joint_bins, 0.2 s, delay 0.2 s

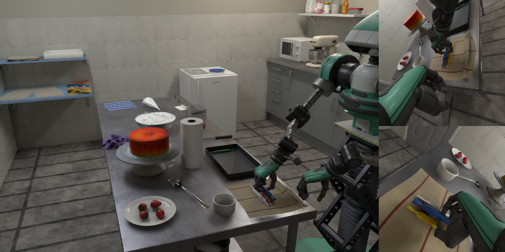R joints 45 2 -61 67 7 -69 59, 550 58 859, 0 0 -100, 100 -2 0, 4, tips 18 32 107, 19 58 107, 7 45 64, -10 42 57, -22 42 52. L joints 17 46 -14 101 70 -71 -37, 468 256 938, 1 0 -100, -60 80 0, 30, tips 15 -24 124, 21 -69 125, 4 -69 125, -13 -70 122, -27 -72 109. Torso joints 355. Base. Camera 1200 1125 1594, -28 -90 -34, -95 30 -1

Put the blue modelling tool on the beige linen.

127 128 127 128 125 128 131 0 128 128 128 127 128 129 128 128 128 128 128 128 128 128 128 128 128 128 128 128 128 128 79 128 128 128 128 128 128 128 128 128 128 128 128 128 128 128 128 128 128 128
